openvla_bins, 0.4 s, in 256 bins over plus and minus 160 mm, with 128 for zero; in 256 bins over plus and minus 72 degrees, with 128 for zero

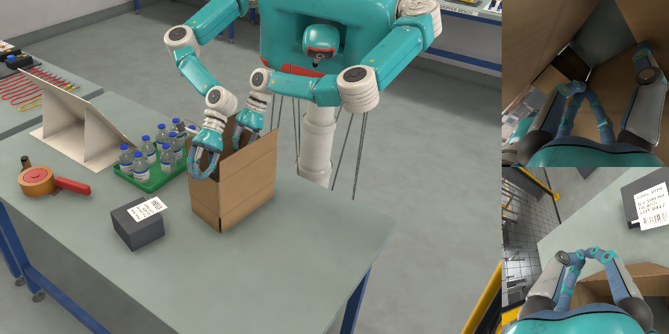R -144 21 1188, -30 95 -10, 27 18 95, 91, tips 0 -7 124, 9 0 124, 0 98 107, -9 0 124. L -35 -55 1320, -36 90 24, 59 2 81, 79, tips 0 84 117, 8 0 124, 0 -8 124, -8 0 124. Base. Camera 969, 1 -79 -61

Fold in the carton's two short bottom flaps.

122 134 127 126 127 129 179 128 128 128 128 128 128 128 128 128 128 128 128 130 132 134 129 129 127 109 128 113 135 128 128 128 128 128 128 128 128 128 128 128 128
